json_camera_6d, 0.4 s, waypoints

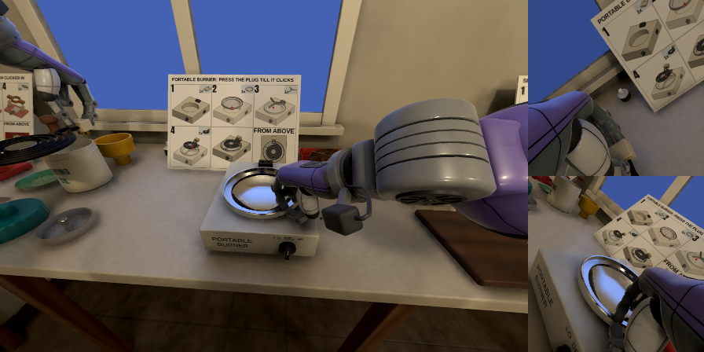R 45 68 332, -10 73 67, -53 -61 59, 0, tips 18 38 107, 20 53 106, 7 45 63, -10 42 56. L -402 -120 380, -1 91 42, -6 42 -91, 19, tips 15 -30 124, 23 -64 125, 6 -64 124, -10 -43 56. Base. Head 3 33. Camera 297, 0 -84 -54
{"right": {"position": [0.045, 0.068, 0.332], "rotation": [-0.842, 0.296, -0.451, -0.530, -0.610, 0.589], "gripper": 0.000, "thumb": [0.018, 0.038, 0.107], "index": [0.020, 0.053, 0.106], "middle": [0.007, 0.045, 0.063], "ring": [-0.010, 0.042, 0.056]}, "left": {"position": [-0.402, -0.120, 0.380], "rotation": [0.998, 0.036, -0.055, -0.065, 0.419, -0.906], "gripper": 0.019, "thumb": [0.015, -0.030, 0.124], "index": [0.023, -0.064, 0.125], "middle": [0.006, -0.064, 0.124], "ring": [-0.010, -0.043, 0.056]}, "base": [0.000, 0.000, 0.000], "head": [0.059, 0.572]}

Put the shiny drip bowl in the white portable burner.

{"right": {"position": [0.045, 0.068, 0.332], "rotation": [-0.842, 0.297, -0.451, -0.530, -0.611, 0.588], "gripper": 0.004, "thumb": [0.018, 0.031, 0.107], "index": [0.019, 0.061, 0.107], "middle": [0.007, 0.044, 0.065], "ring": [-0.010, 0.041, 0.058]}, "left": {"position": [-0.402, -0.121, 0.379], "rotation": [0.998, 0.035, -0.055, -0.065, 0.415, -0.908], "gripper": 0.004, "thumb": [0.017, -0.053, 0.115], "index": [0.022, -0.055, 0.123], "middle": [0.006, -0.054, 0.121], "ring": [-0.010, -0.043, 0.056]}, "base": [0.000, 0.000, 0.000], "head": [0.058, 0.572]}
